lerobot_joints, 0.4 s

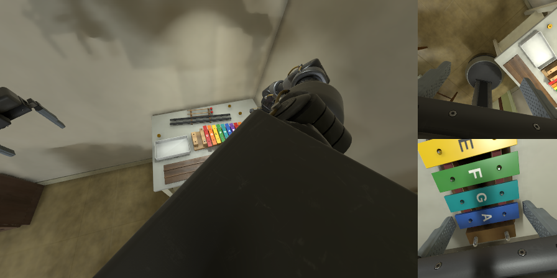R joints 26 76 -82 58 -35 14 -157, 235 -742 56, -1 0 -100, 82 -57 -1, 107. L joints 117 6 -109 71 -84 30 153, 589 102 503, 0 0 -100, 0 -100 0, 110. Torso joints 917. Base. Head -49 57. Camera 96 -53 819, 36 -41 -84, -75 -66 0
{"right_j1.pos": 26.2, "right_j2.pos": 76.3, "right_j3.pos": -82.3, "right_j4.pos": 58.1, "right_j5.pos": -35.2, "right_j6.pos": 14.2, "right_j7.pos": -157.0, "right_grip.pos": 97, "left_j1.pos": 116.9, "left_j2.pos": 6.0, "left_j3.pos": -109.3, "left_j4.pos": 71.4, "left_j5.pos": -83.8, "left_j6.pos": 30.4, "left_j7.pos": 152.5, "left_grip.pos": 100, "t1.pos": 916.6, "forward.pos": 0.0, "left.pos": 0.0, "turn_left.pos": 0.0, "pan.pos": -48.7, "tilt.pos": 57.3}

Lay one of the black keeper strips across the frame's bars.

{"right_j1.pos": 27.9, "right_j2.pos": 81.2, "right_j3.pos": -81.0, "right_j4.pos": 66.2, "right_j5.pos": -37.9, "right_j6.pos": 11.2, "right_j7.pos": -155.4, "right_grip.pos": 97, "left_j1.pos": 116.9, "left_j2.pos": 6.0, "left_j3.pos": -109.3, "left_j4.pos": 71.4, "left_j5.pos": -83.7, "left_j6.pos": 30.4, "left_j7.pos": 152.5, "left_grip.pos": 100, "t1.pos": 916.7, "forward.pos": 0.0, "left.pos": -0.1, "turn_left.pos": 0.0, "pan.pos": -48.6, "tilt.pos": 57.3}
